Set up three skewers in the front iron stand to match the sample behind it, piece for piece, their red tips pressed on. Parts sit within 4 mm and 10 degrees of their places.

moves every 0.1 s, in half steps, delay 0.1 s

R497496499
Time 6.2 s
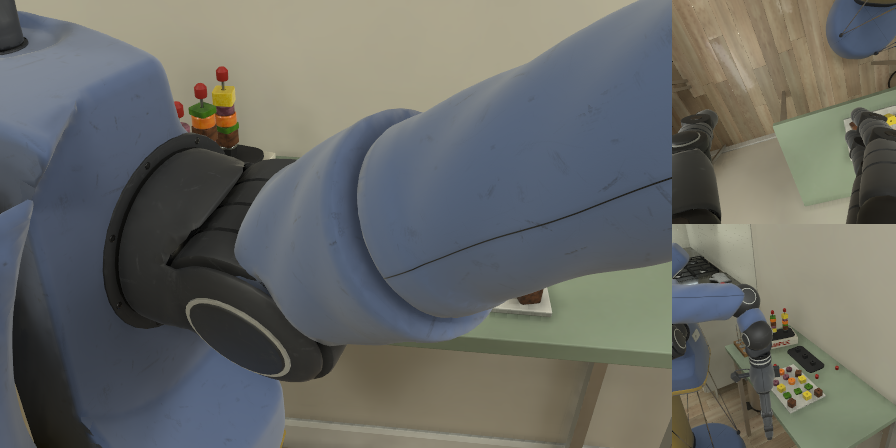C534 R617594391500600500412500547152t500408677i515590678m485590678e576491290

B498502503
R496498500 B493509510
B485517519
B478525529
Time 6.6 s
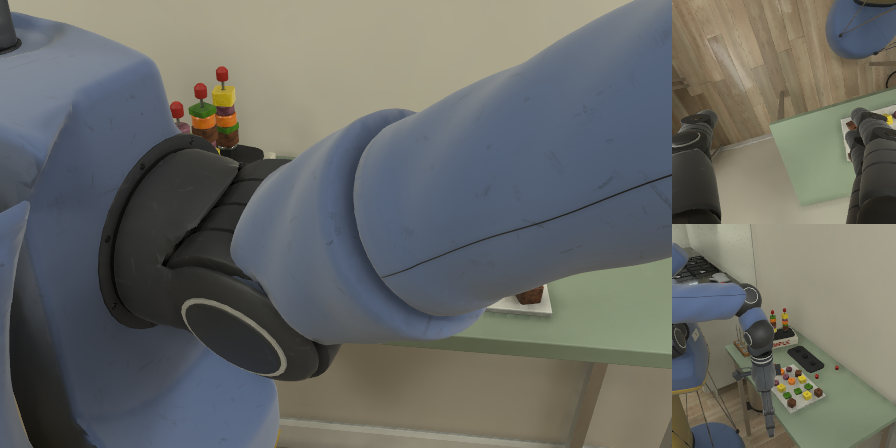C534 R612595396499600500410500544152t500408677i515590678m485590678e573491293

B472532538
B466538545
B461543550
B458547554
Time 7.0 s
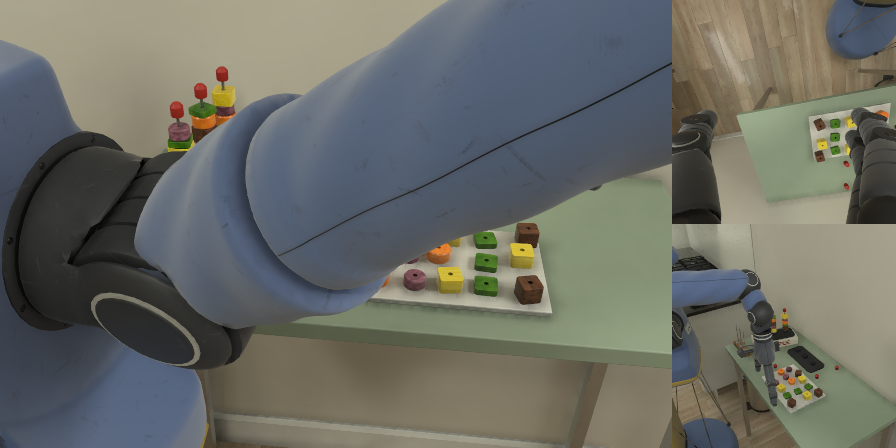C534 R585594414500600499405500532152t500408677i515590678m485590678e560491307

B457548556
B457547556
B458546555
B460544552
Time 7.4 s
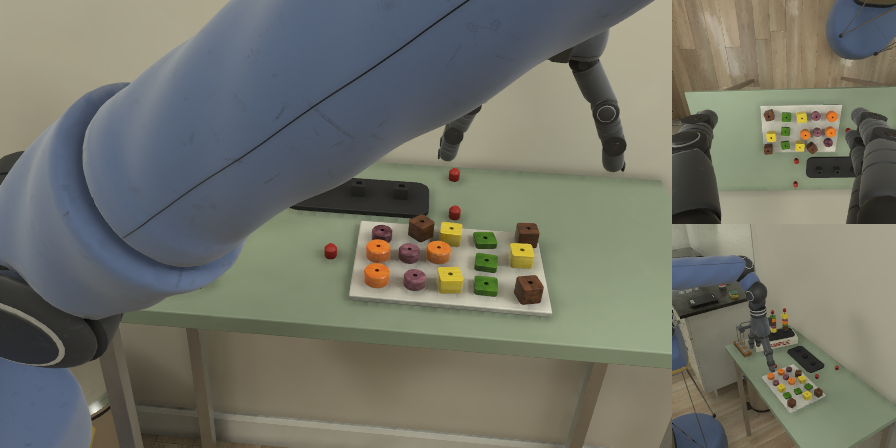C534 R547594432500600499401500515152t500408677i515590678m485590678e542491323

B465539546
B471533538
B476527531
B484518521
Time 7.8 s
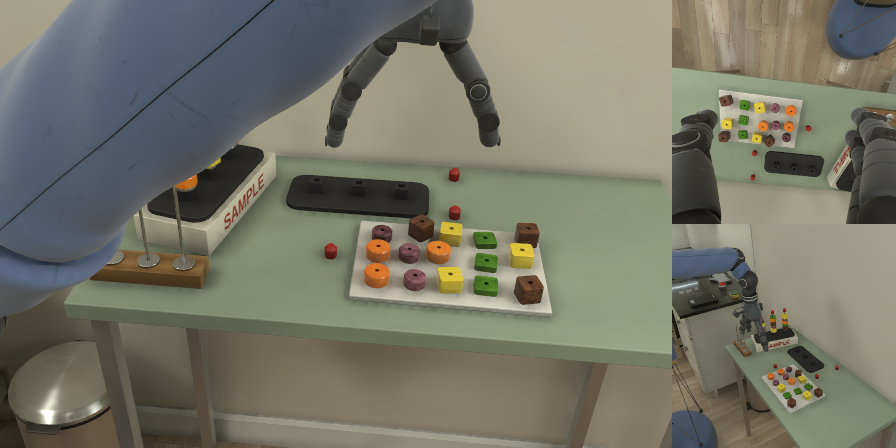C534 R519594440500600499400501503152t500408677i515590678m485590678e527491332

B492510511
hold
hold
hold
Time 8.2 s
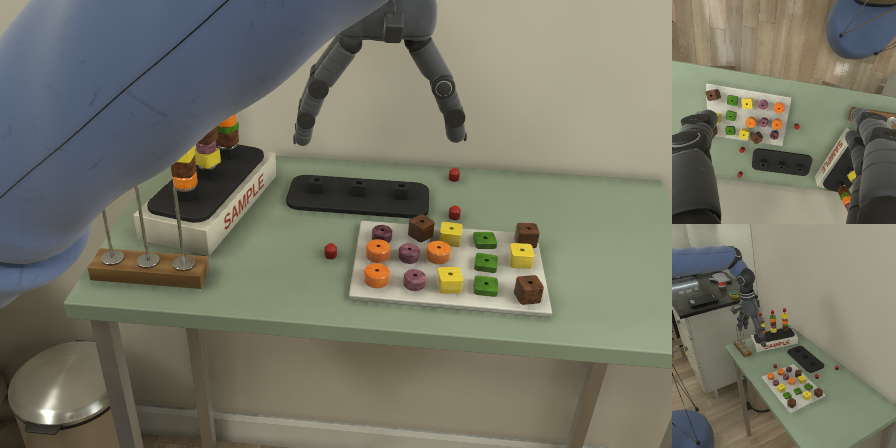C534 R515595441500600499400500501152t500408677i515590678m485590678e525491333

hold
hold
hold
hold
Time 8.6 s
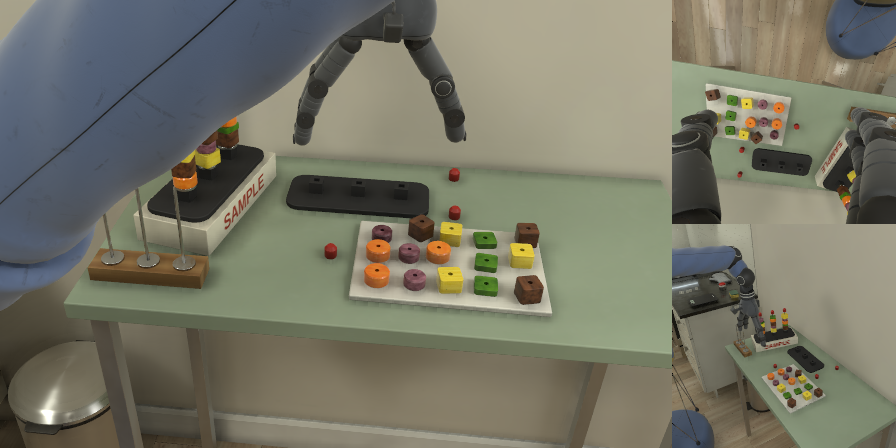C534 R514594441500600500400500501152t500408677i515590678m485590678e524491333

hold
R522498509500488500500t500508500i500492500m500492500e487484511
R548498521500474500500t500512500i500488500m500488500e486478522
R572510534500456500500t500511500i500489500m500489500e499492536
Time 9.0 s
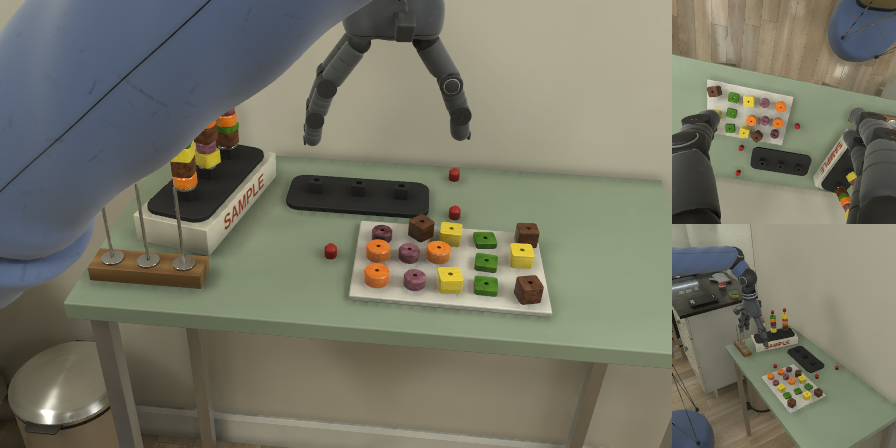C534 R520594444500600499400500492144t500416677i515582679m485582679e522488335

R589530542502438499500t500509499i500490499m500490499e510504548
R583556538502428499500t500506500i500489500m500489500e516514552
R567576530502422499500t500506500i500489500m500489500e522522551
R548590521502418499500t500506500i500488500m500488500
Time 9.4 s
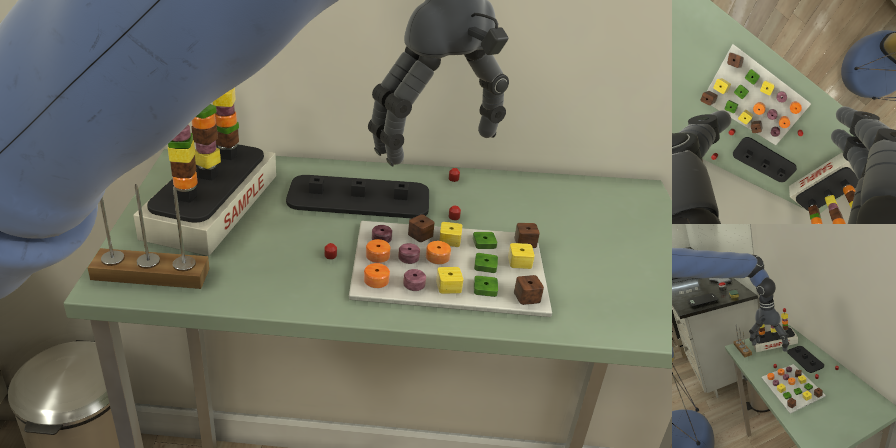C534 R538607453499600498418498442120t500426677i515568678m485568678e525489347

R536596514502418499500t500507500i500489500m500489500
R524604508502420499500t500508500i500489500m500489500
R516608506502422499500t500508500i500488500m500488500
R508612503502426499500t500509500i500488500m500488500
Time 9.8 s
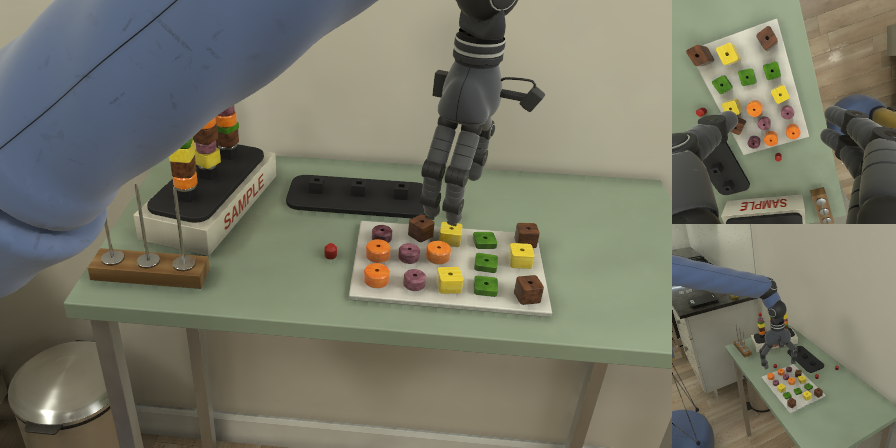C534 R544630455499600497467497406097t500435677i515554678m485554678e529495358

R503610501502434499500t500509500i500488500m500488500
R500588500504454498500t500509500i500488500m500488500
R497562499504474498500t500509500i500488500m500488500
R496528497502488499500t500509500i500488500m500488500
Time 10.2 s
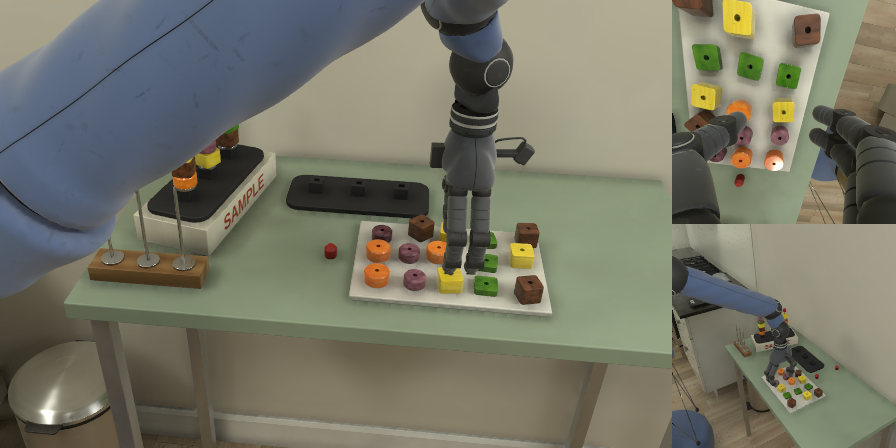C534 R545650456500600497503497400071t500446677i515540678m485540678e534503365

R496506495t500511500i500495500m500495500
Rt500512500i500494500m500494500
Rt500512500
R499498498i500499500m500499500
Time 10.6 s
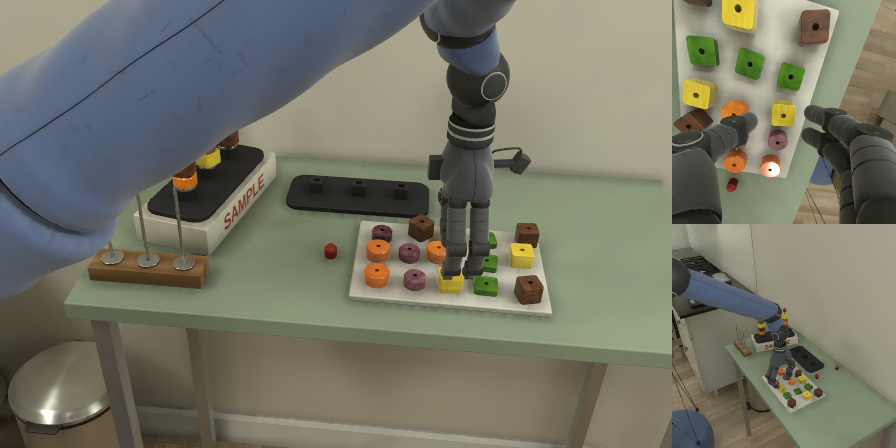C534 R545651456500600497505497400048t500460677i515531678m485531678e534503366

Rt500506499i500495499m500495499
Ri500499500m500499500
R496494497t500505499i500497499m500497499
Rt500509498i500494499m500494499
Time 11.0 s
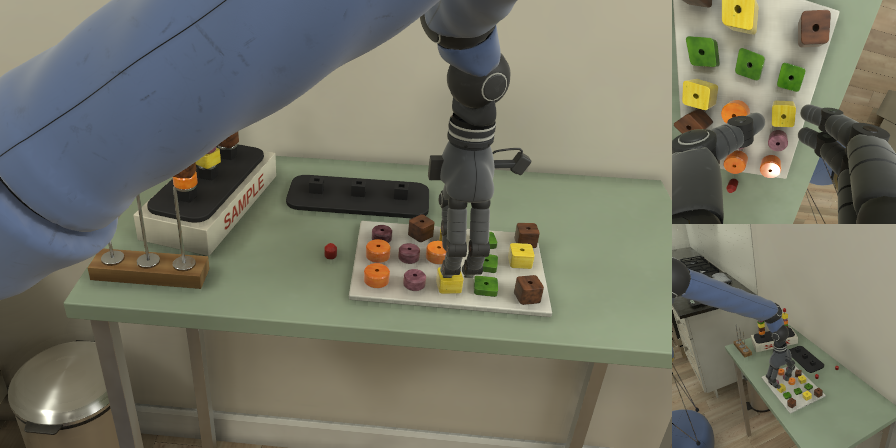C534 R545651456500600497505497400040t500467676i515529678m485529678e534503366

Rt500502500i500501500m500501500
hold
hold
R495518498
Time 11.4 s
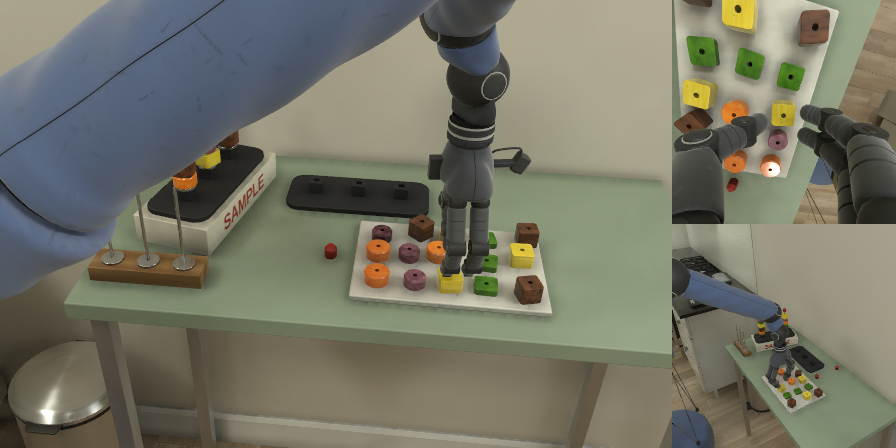C534 R545651456500600497505497400037t500469676i515529678m485529678e534503365

R492540497502498499500
R492544497e515528517
R495532498
R496514497
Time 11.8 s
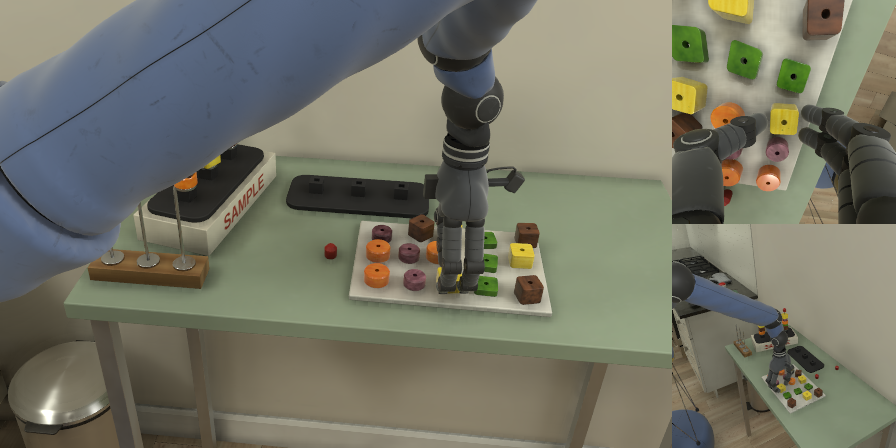C534 R544660456500600497506497400038t500469676i515529678m485529678e537508368

hold
hold
hold
hold
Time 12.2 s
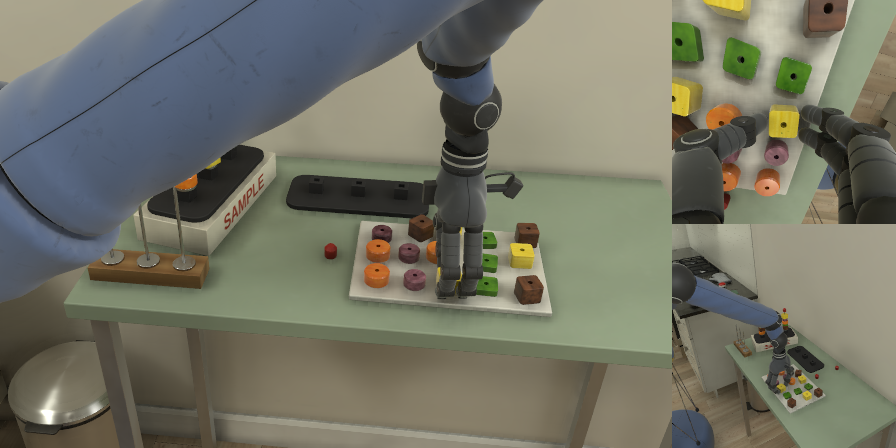C534 R544661456500600498506498400038t500469676i515529678m485529678e537508368

hold
Rt500504500i500496500m500496500
hold
Rt500504500i500496500m500496500
Rt500499500i500495500m500495500
R497482499t500502500i500498500m500498500
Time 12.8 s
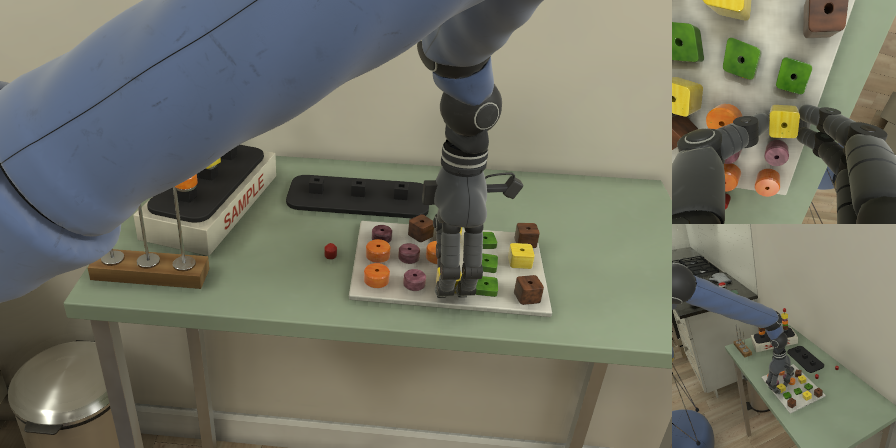C534 R544660456500600498506498400032t500472676i515526678m485526678e537508368

R497454499t500508497i500495498m500495498
R486420498t500515495i500492497m500492497
R466394498t500515495i500491497m500491497
R442390503498502501500i500490497m500490497
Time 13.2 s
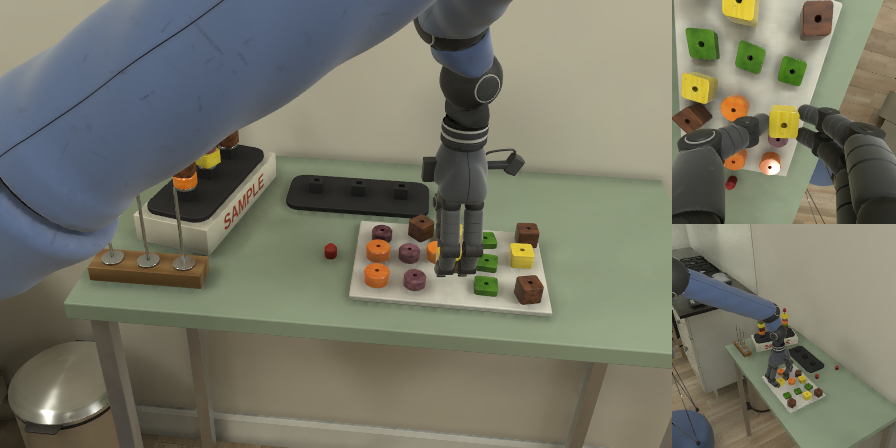C534 R541645456500600498506498400029t500474676i515525678m485525678e532499363

R420402505498504501500
R404418508498504501500
R390434506498504501500
R379448507498506501500e474472510
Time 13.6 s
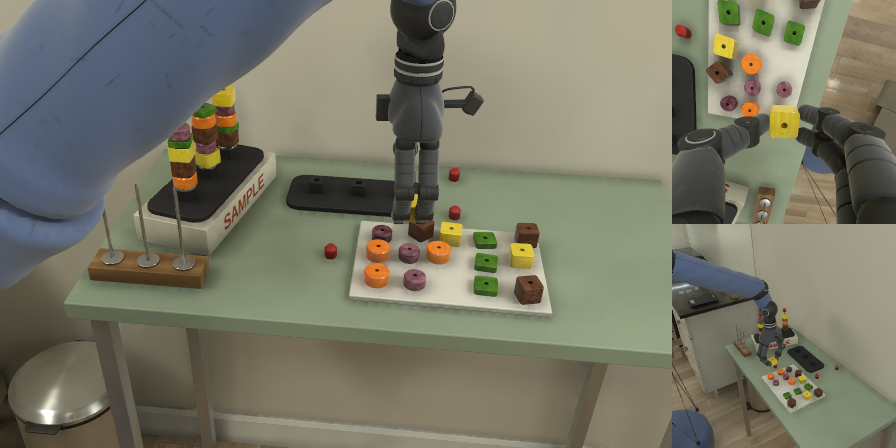C534 R521627457501600498503498400029t500474676i515525678m485525678e524489360

R375460507498506501500e482480518
R371470508499506503500e510514522
R371476508499506503500e515518526
R373482508499506503500e494500538
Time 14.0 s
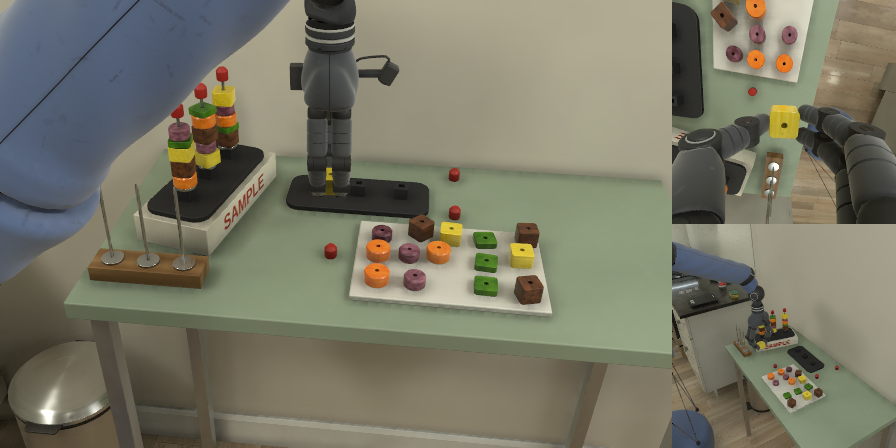C534 R494620459501600498498498400029t500474676i515525678m485525678e521487365

R369486509499506503500e496502551
R367488508499506503500e505516557
R368492507500506504500e492506562
R372496506500506504500e468486564
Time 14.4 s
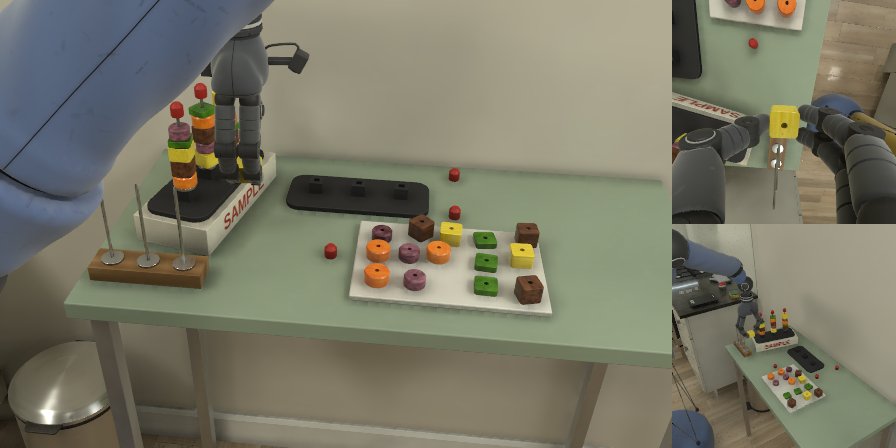C534 R466618462501600497493497400029t500474676i515525678m485525678e517485378

R370498507501506502500e456478570
R385502506501504502500e470494567
R416508505500502504500e499522558
R452510501e518532538
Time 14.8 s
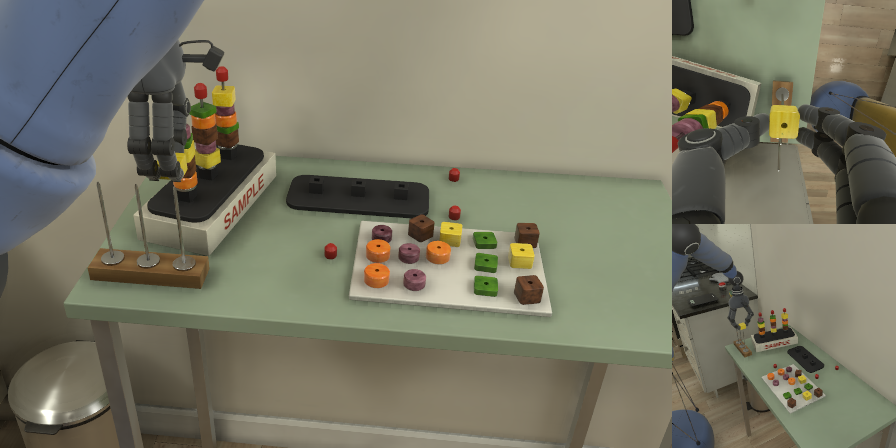C534 R442619463502600497490498401029t500474676i515525678m485525678e508482393

R479506499e519524516
Re514514502
hold
hold
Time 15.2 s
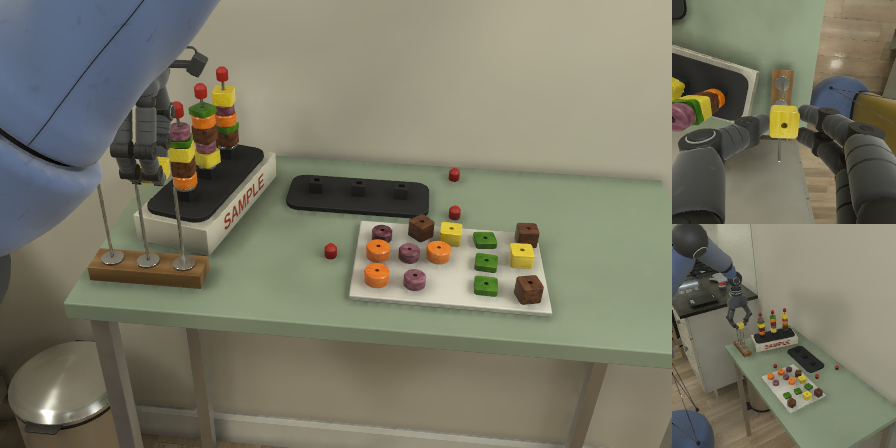C534 R440620463500600498490497401029t500474676i515525678m485525678e510484395

hold
R513502498e531530501
R527504496e550550498
R530508497e544544495
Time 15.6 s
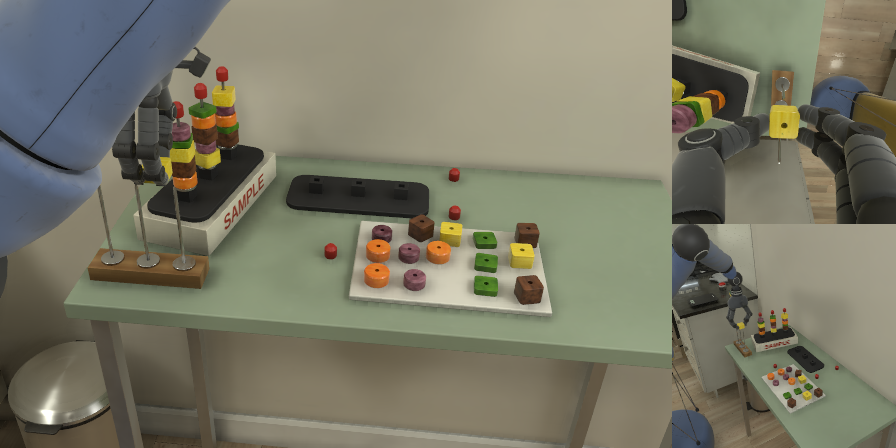C534 R443621463499600497490497401029t500474676i515525678m485525678e515489394

R523510498
R510512497
R499516498
R496526497
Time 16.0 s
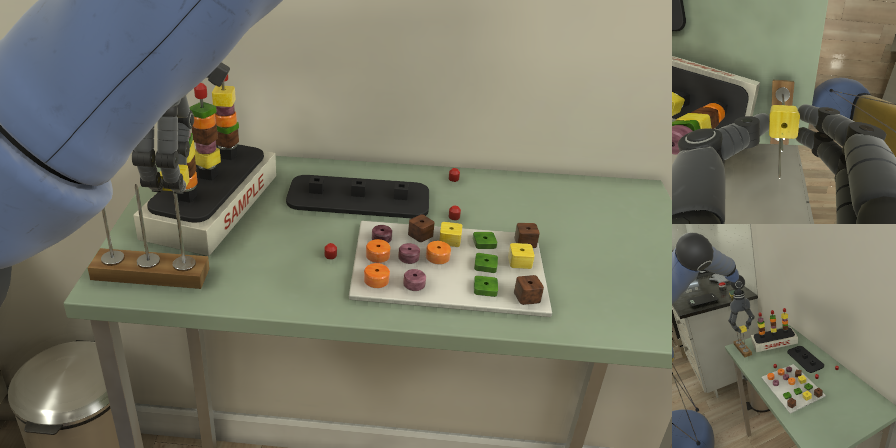C534 R446624463499600497490497401029t500474676i515525678m485525678e518493395

R499540498
R499564498
R499586498
R499594498502502499500
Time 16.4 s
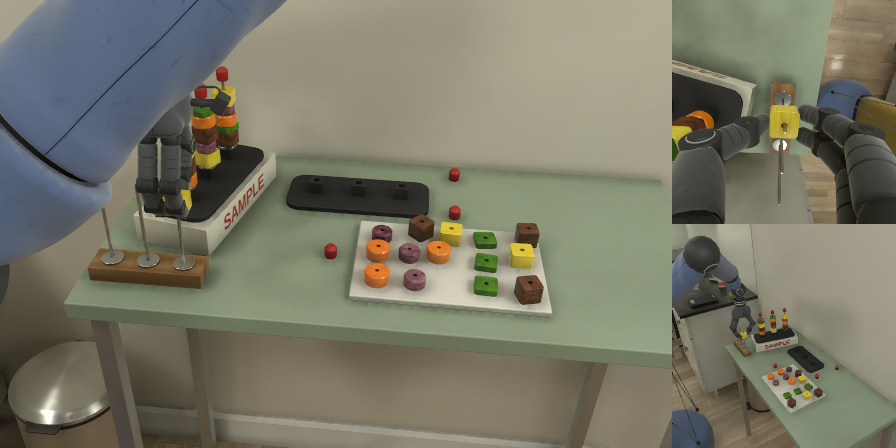C534 R446639463500600497490497401029t500474676i515525678m485525678e518498404

R496588497e512552554
R496564497
R498540496
R498518496
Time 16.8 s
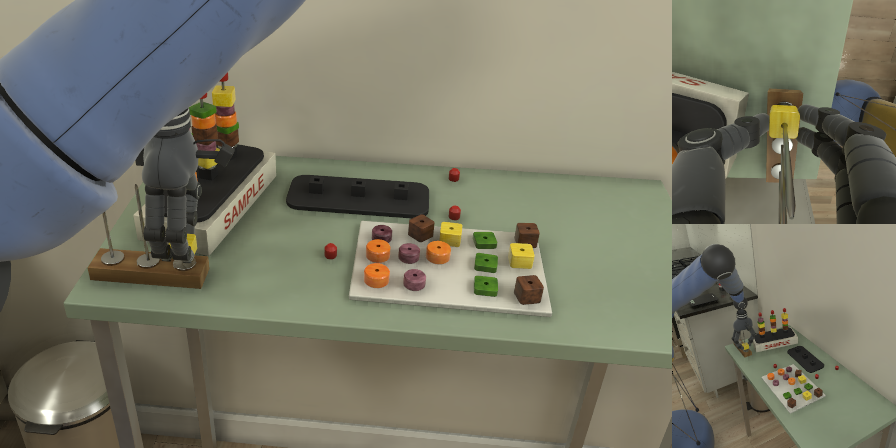C534 R446654463500600497489497401029t500474676i515525678m485525678e519506413

hold
hold
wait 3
R496496497
hold
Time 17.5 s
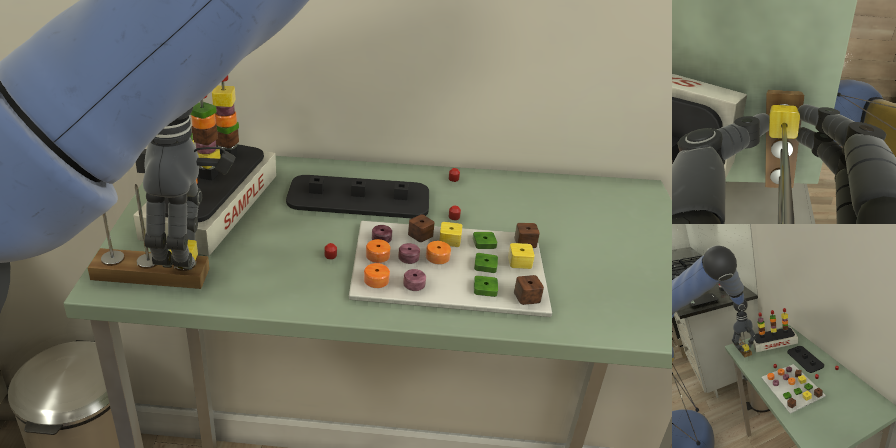C534 R446655463500600498489498401029t500474676i515525678m485525678e519506414

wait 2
Rt500506498i500495498m500495498
Rt500501500i500499500m500499500
Rt500498500i500501500m500501500
Rt500498500i500503500m500503500
Rt500497500i500504500m500504500
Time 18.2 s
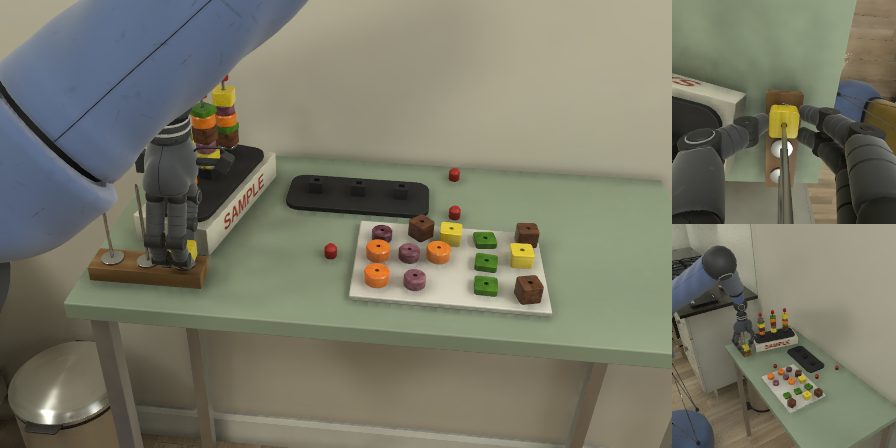C534 R446655463500600498489498401032t500471676i515526678m485526678e519506414

Ri500503500m500503500
Ri500502500m500502500
Rt500499500i500502500m500502500
R504488500t500499500
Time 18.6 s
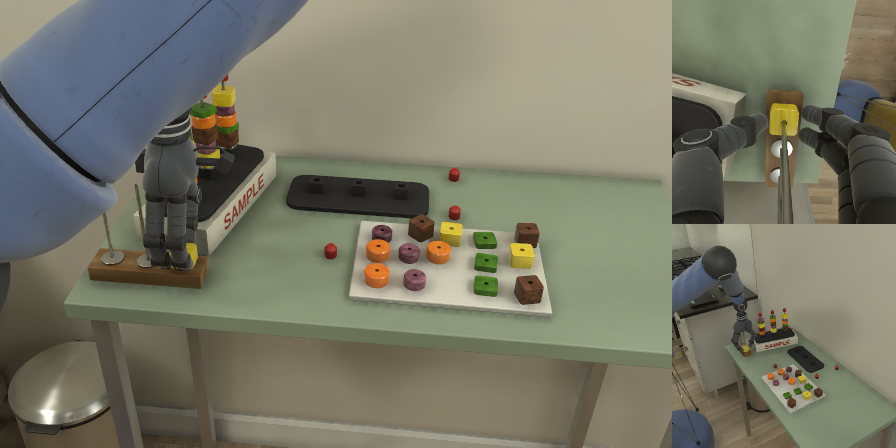C534 R446655463500600498489498401039t500469676i515530678m485530678e519506414

R516472501
R544470503500498500500t500499500
R583482507500496500500
R608494513500494500500
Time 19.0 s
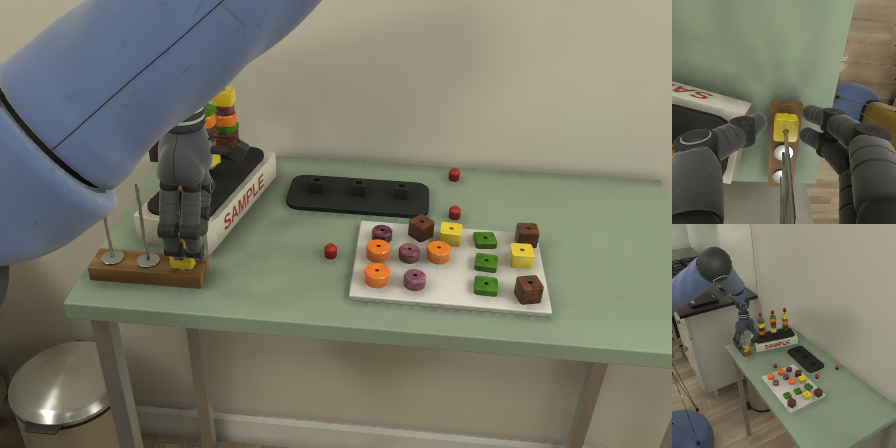C534 R457650464499600498491498400041t500468676i515531678m485531678e526507403

R615498514499494498500
R615498514499492498500
R612496513501492497500
R614496512500492496500e536534450
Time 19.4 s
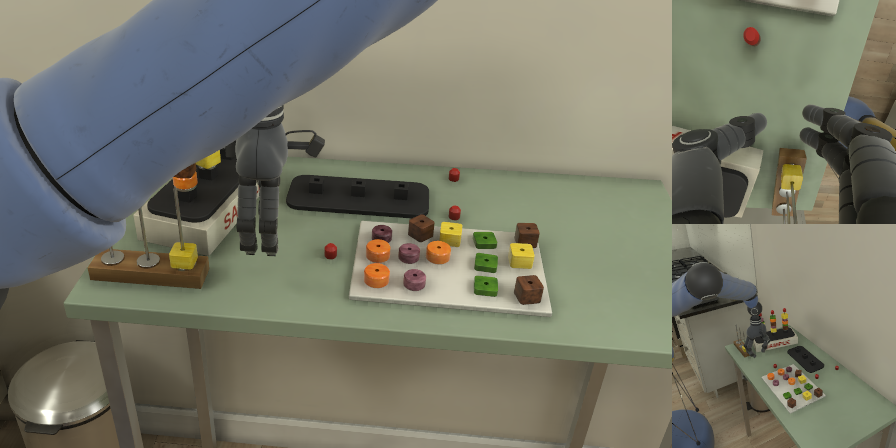C534 R482650468498600497497497400041t500468676i515531678m485531678e537515388

R615498514500492496500e530532457
R615498514501492497500
R617496513501492497500
R615496514500494496500
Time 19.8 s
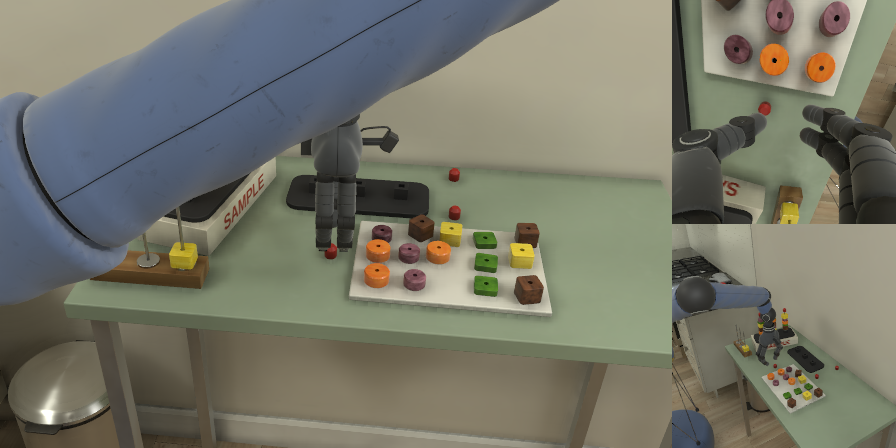C534 R508650471498600497503498400041t500468676i515531678m485531678e543521378

R615498514500494496500
R596502512
R565512507500496496500
R535512503
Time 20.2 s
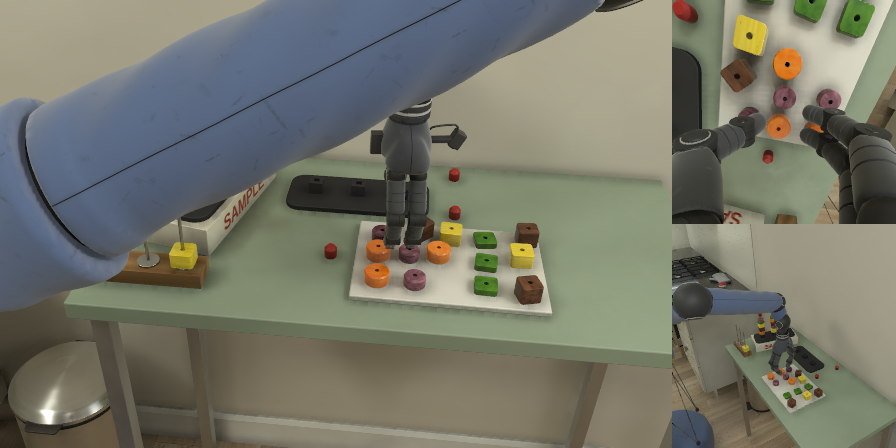C534 R529652474499600497507497400041t500468676i515531678m485531678e544523376

R511504499
R501498497
hold
hold
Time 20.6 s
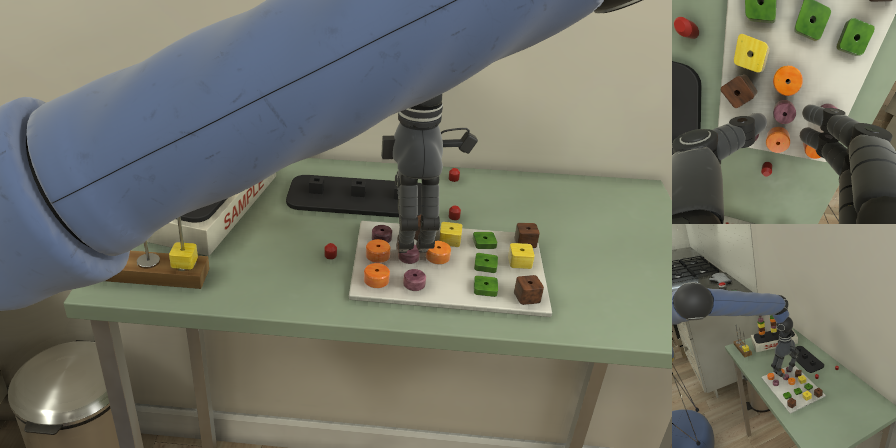C534 R531653474500600497507497400041t500468676i515531678m485531678e544523376

R497518499i500499500m500499500
R497536499t500505499i500496499m500496499
R499538498t500501500i500499500m500499500
R497528499t500506499i500495499m500495499
